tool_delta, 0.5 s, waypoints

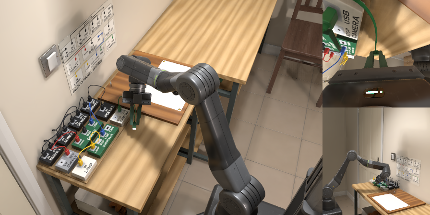R -100 978 849, -8 74 -67, 98 17 7, 14. Base. Camera 1045, 0 72 69, 100 -1 0

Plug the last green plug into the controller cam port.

R484479491506527469486 B500500500
